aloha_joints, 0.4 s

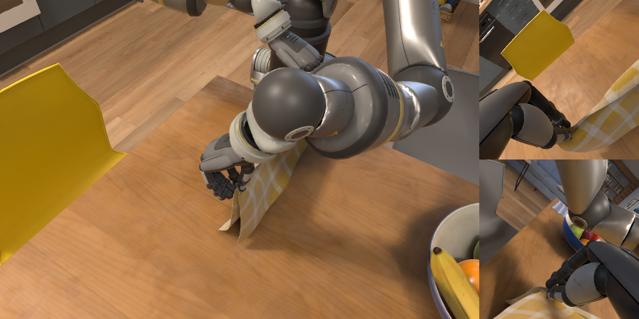R joints 105 14 -99 125 -130 44 -141, 404 175 895, -1 18 -98, 8 98 18, 0, tips 12 32 105, 19 41 105, 3 41 107, -11 38 103, -23 40 92. L joints 73 32 -30 88 73 -102 -52, 659 188 895, -1 18 -98, -6 98 18, 0, tips 12 -32 105, 17 -42 105, 3 -40 105, -10 -39 102, -23 -40 92. Torso joints 166. Camera 944 364 1338, -56 -34 -76, -54 84 2
[1.270, 0.567, -0.525, 1.541, 1.278, -1.772, -0.905, 0.00, 0.012, -0.032, 0.105, 0.017, -0.042, 0.105, 0.003, -0.040, 0.105, -0.010, -0.039, 0.102, -0.023, -0.040, 0.092, 1.838, 0.244, -1.732, 2.175, -2.271, 0.776, -2.460, 0.00, 0.012, 0.032, 0.105, 0.019, 0.041, 0.105, 0.003, 0.041, 0.107, -0.011, 0.038, 0.103, -0.023, 0.040, 0.092, 0.166]

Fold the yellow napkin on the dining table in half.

[1.287, 0.519, -0.579, 1.542, 1.217, -1.768, -0.862, 0.00, 0.014, -0.050, 0.098, 0.016, -0.032, 0.101, 0.004, -0.037, 0.103, -0.010, -0.038, 0.102, -0.023, -0.041, 0.092, 1.797, 0.344, -1.747, 2.229, -2.329, 0.721, -2.482, 0.00, 0.014, 0.052, 0.098, 0.017, 0.032, 0.101, 0.004, 0.034, 0.103, -0.010, 0.039, 0.103, -0.023, 0.040, 0.092, 0.166]
